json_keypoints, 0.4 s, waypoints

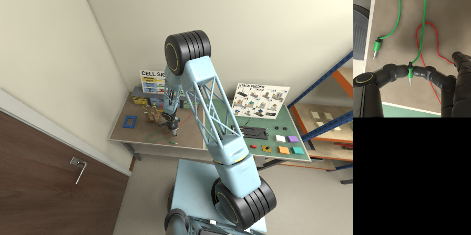R 494 330 58, 6 -5 -100, 91 42 3, 5, tips 0 -19 157, 30 95 176, 0 10 159, -30 99 175. Camera 9 216 1009, 54 9 -84, 17 -98 0
{"arm": {"points": [486.7, 336.1, 177.8, 482.3, 324.6, 57.8, 505.1, 335.1, 58.6], "thumb": [0.0, -18.8, 156.7], "index": [30.3, 95.1, 176.3], "middle": [0.0, 9.6, 158.9], "ring": [-30.3, 98.9, 174.8]}}

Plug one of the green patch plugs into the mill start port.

{"arm": {"points": [561.3, 300.4, 188.1, 562.4, 289.1, 68.2, 575.0, 304.6, 68.5], "thumb": [0.0, -2.5, 146.7], "index": [30.3, 94.4, 176.6], "middle": [0.0, -17.4, 139.7], "ring": [-30.3, 95.9, 176.0]}}
